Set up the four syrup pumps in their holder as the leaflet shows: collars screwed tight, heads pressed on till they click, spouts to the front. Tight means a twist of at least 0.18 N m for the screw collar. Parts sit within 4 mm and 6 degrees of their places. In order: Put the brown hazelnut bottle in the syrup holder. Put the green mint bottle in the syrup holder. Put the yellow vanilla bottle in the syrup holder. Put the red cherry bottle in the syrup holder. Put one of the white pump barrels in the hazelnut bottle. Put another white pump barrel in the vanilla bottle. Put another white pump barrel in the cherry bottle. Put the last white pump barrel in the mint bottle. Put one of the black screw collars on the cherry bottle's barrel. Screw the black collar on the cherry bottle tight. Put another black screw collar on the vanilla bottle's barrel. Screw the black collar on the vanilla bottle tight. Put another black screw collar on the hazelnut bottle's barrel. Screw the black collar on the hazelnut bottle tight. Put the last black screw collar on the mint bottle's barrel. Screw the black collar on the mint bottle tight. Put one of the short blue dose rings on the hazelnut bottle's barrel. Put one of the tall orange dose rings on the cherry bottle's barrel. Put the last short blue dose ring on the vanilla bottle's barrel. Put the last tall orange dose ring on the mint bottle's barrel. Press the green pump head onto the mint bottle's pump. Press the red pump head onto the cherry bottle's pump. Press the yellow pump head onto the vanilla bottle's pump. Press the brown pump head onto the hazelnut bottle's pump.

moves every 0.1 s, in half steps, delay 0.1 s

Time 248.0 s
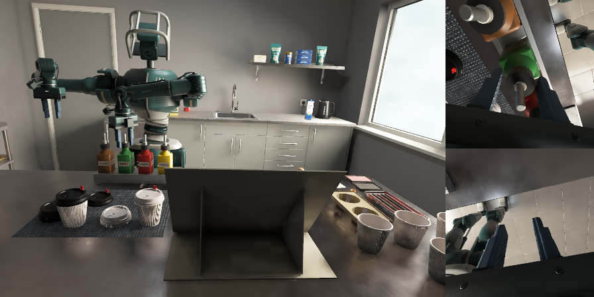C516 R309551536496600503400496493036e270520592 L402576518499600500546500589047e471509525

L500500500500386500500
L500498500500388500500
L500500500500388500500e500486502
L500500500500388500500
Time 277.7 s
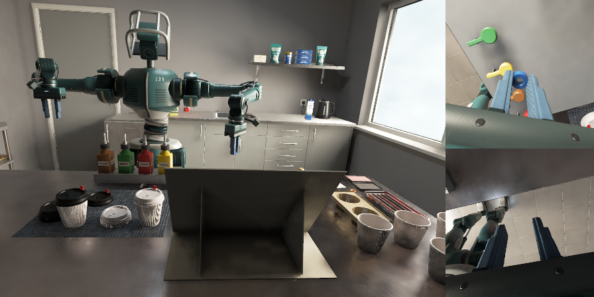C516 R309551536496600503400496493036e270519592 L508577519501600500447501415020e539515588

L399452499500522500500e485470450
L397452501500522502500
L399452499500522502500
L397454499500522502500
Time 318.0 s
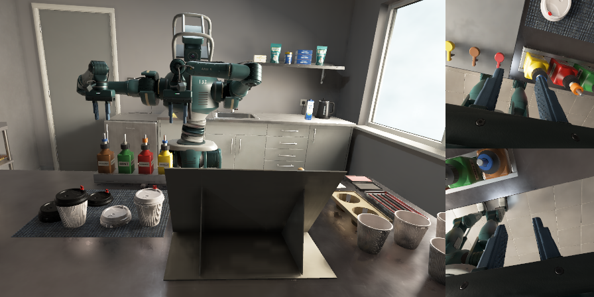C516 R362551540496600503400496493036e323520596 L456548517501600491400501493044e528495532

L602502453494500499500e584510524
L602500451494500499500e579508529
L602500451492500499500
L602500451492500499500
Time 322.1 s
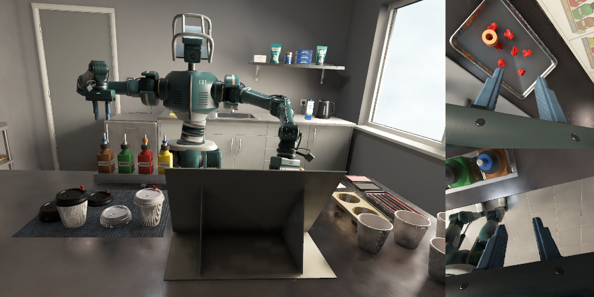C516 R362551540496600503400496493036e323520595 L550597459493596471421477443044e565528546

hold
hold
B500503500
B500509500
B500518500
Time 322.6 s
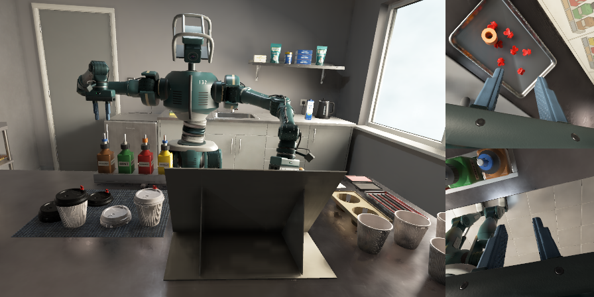C516 R363551540496600503400496493036e324520595 L550597459493596472422477442044e565528546

L504502499 B500525500
B500528500
B499526500
B499521500
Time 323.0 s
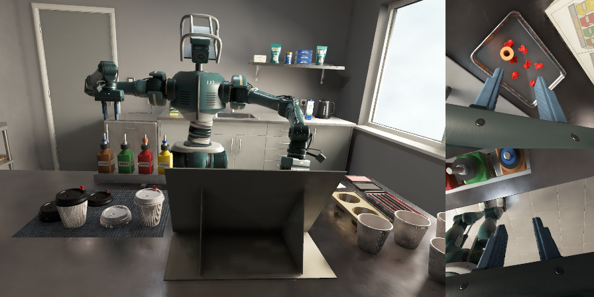C516 R372551540496600503400496493036e333520596 L559597460493596472422477442044e574529546

B500512500
hold
hold
hold
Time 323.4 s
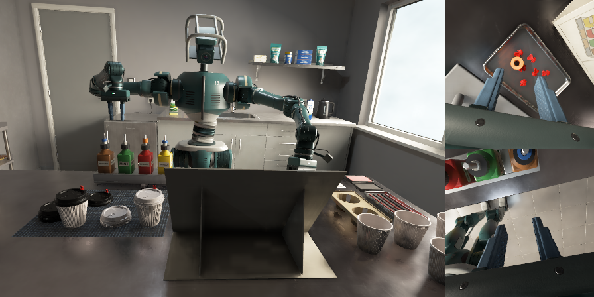C516 R378551540496600503400496493036e339520596 L565597460492596472422476442044e580529547

hold
hold
hold
hold
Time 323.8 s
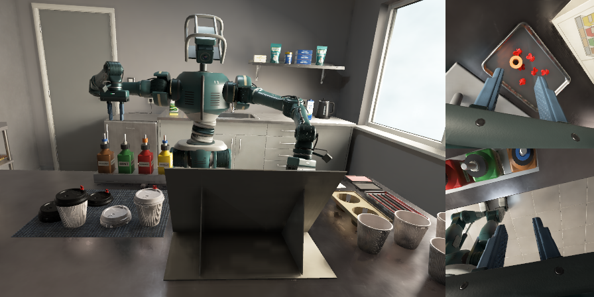C516 R377551540496600503400496493036e338520596 L565597460493596472422477442044e580529547

hold
hold
L502510498
L502524498
L501540494502498498500
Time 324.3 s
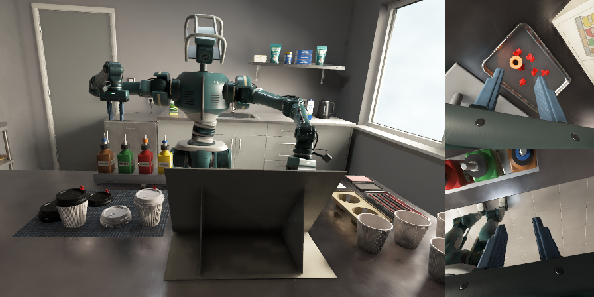C516 R377551541496600503400496493036e338520596 L565597460493596471422477442044e580529547

L501548490
L501550490
L501544490
L499532492
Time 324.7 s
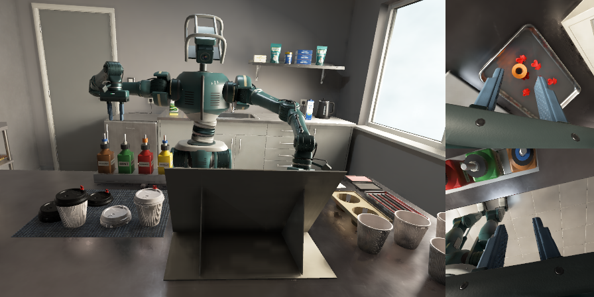C516 R377551540496600503400496493036e338520596 L565607458494596472422478441044e575534544

L499520494
L500508498
hold
L500500500
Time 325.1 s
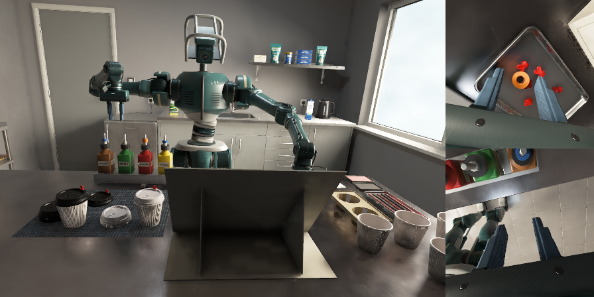C516 R377551540496600503400496493036e338520596 L565611457494596472422478441044e571537542

L500500500500500500460
L500500498500500500460
L500500500500500500460
hold
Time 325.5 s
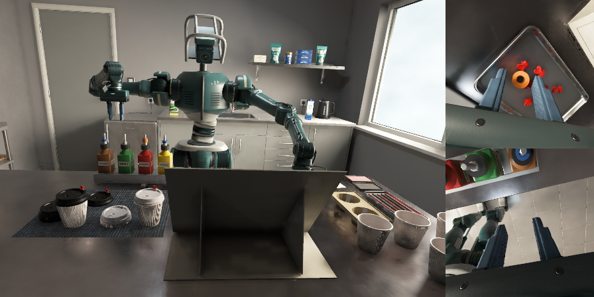C516 R377551540496600503400496493036e338520596 L565611457494596472422478441032e571537542

hold
hold
L500498500
L500492500
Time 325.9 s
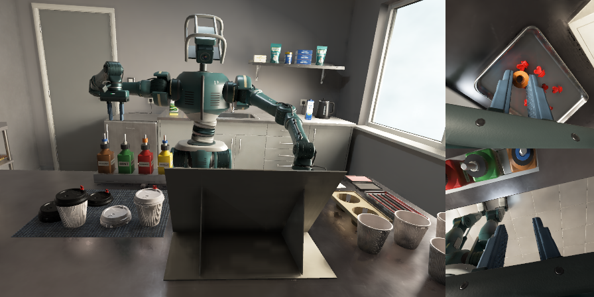C516 R377551540496600503400496493036e338520596 L565611457494596472422478441020e571537542

L500482500
L500466498
L500454500
L500454500
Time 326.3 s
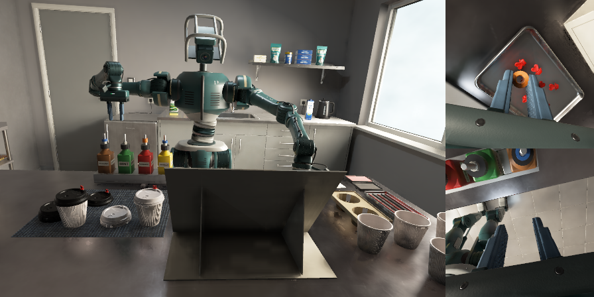C516 R377551540496600503400496493036e338520596 L565609457494596472422478441020e573535543

L500462500
L500480500
L500492500
hold
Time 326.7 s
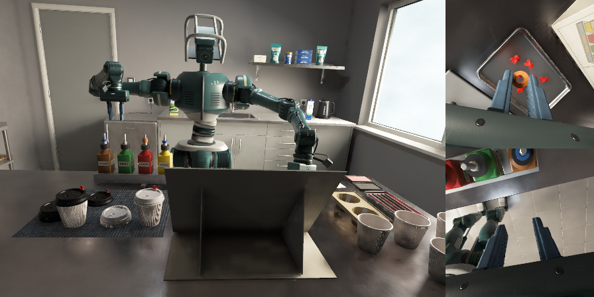C516 R377551541496600503400496493036e338520596 L565600457494596472422478441020e575531544

hold
L485494508500502498500e511488506
L468488517500504498500e520480513
L446480530497506496500
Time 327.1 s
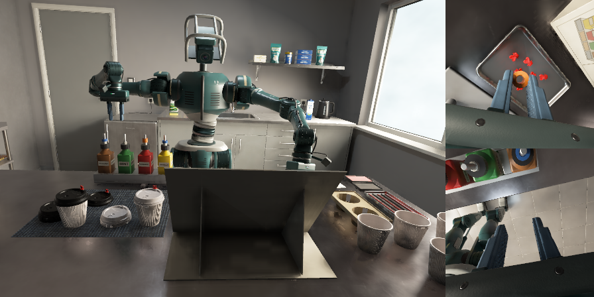C516 R377551540496600503400496493036e338520596 L563599458494596472422478442020e576531544

L431474540497510494500
L416470549497512494500
L410464550497512494500
L406464550497512494500
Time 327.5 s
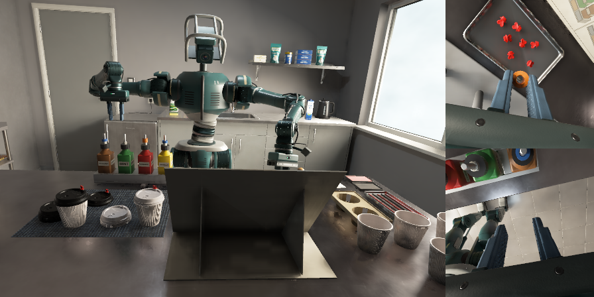C516 R377551540496600503400496493036e338520596 L548594467496595470417480448020e582526548

L407466552497512494500e502474500
L409468554497512494500e495470493
L409466554497514492500e488474488
L409466554499514492500
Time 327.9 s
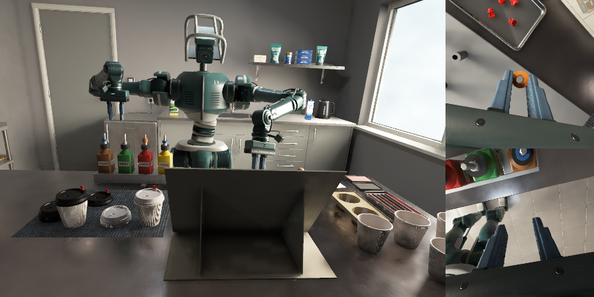C516 R377551540496600503400496493036e338520596 L532588476498595468413482454020e583520549

L409466554497512494500
L409466552497512494500
L407466552497512494500
L407466552497512492500e455476468
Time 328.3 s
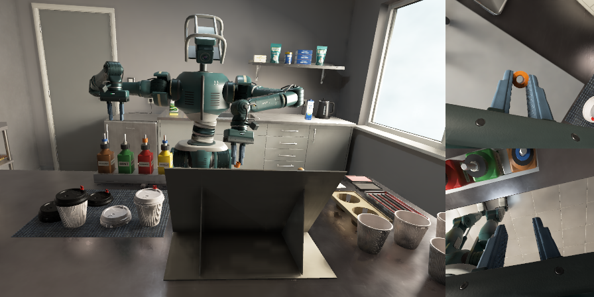C516 R377551541496600503400496493036e338520596 L511580489500594465408486464020e579517545

L409466554497512492500e444472466
L409466556497512492500e440474466
L409464556497512494500e433476467
L409466554497512494500e429472470
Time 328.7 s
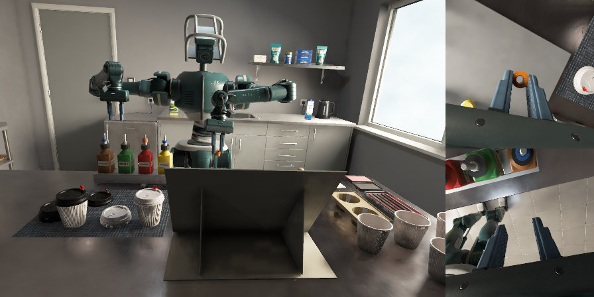C516 R377551540496600503400496493036e338520596 L492573501502593463404491472020e568512538

L409466552497514494500
L407466552497514492500
L407464552497512492500
L407462552497512494500
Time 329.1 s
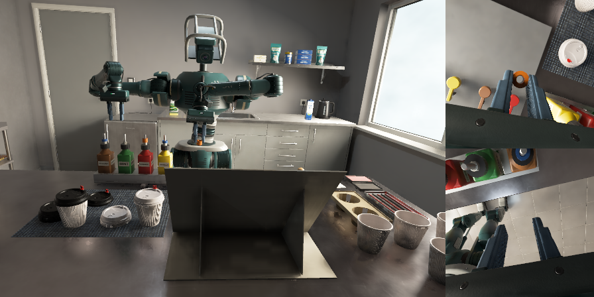C516 R377551540496600503400496493036e338520596 L473566512502592460402495482020e552506532

L409464552497512494500
L414468549497512494500e407472499
L422470544495512495500e414470507
L438476533497508496500
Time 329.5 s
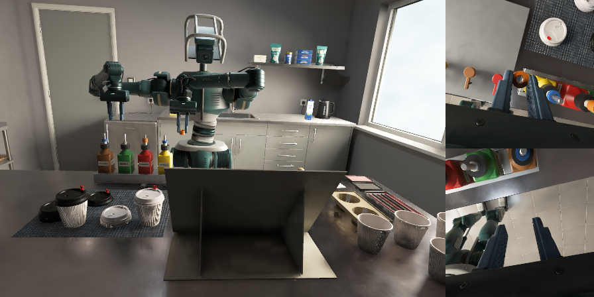C516 R377551540496600503400496493036e338520596 L455559522503591458401499490020e532501530

L459484524498506498500
L479492511
hold
L500500500
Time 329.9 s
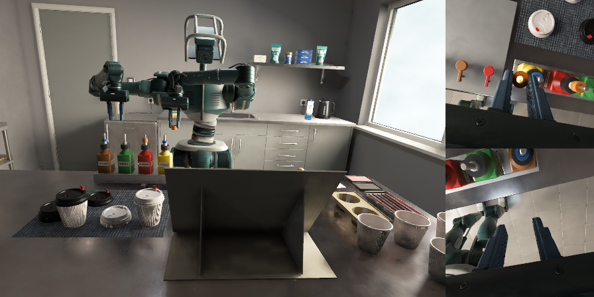C516 R377551541496600503400496493036e338520596 L448556527503590457400500494020e521498532

hold
hold
B500497500
B500492500
B500486500
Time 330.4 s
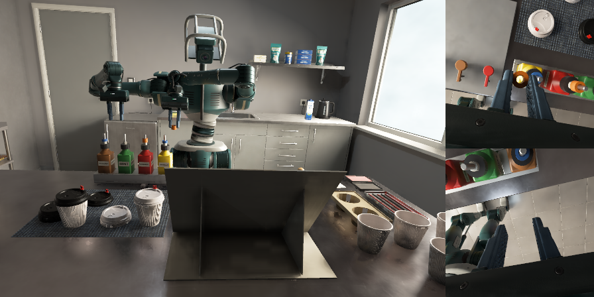C516 R377550540496600503400496493036e338520596 L447556527503590457400500494020e521498532

B500481500
B500476500
B501472500
B501468500
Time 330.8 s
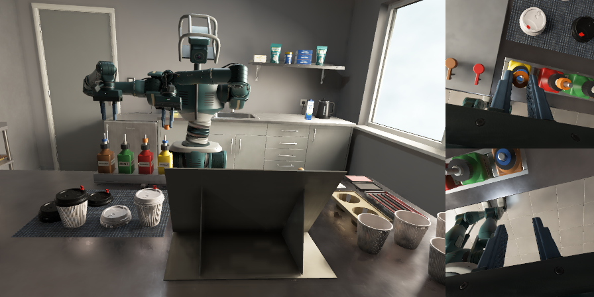C516 R368551540496600503400496493036e331520596 L439556526503590457400500494020e514498531

B500466500
B500464500
B500462500
L500500500 B501461501
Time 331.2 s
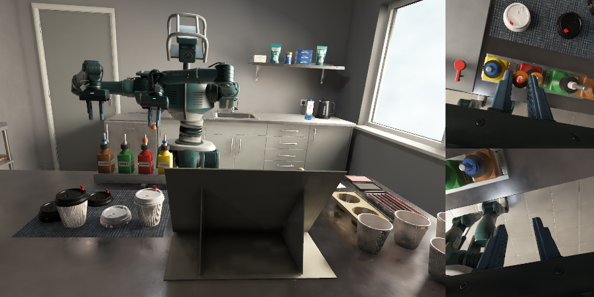C516 R356551539496600503400496493036e317520595 L426556525503590457400500494020e500498530

B501462501
B500464500
B500467500
B500470500
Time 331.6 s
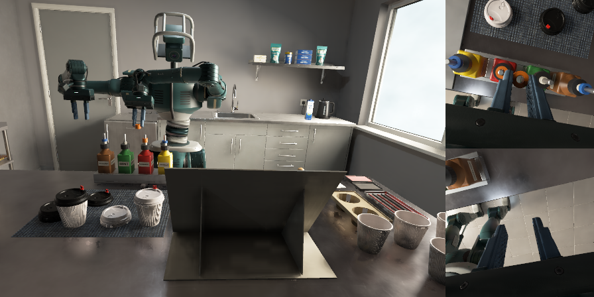C516 R338551538496600503400496493036e301520594 L408556524503590457400500494020e484498529

B500473500
B500477500
B501482500
B501488500
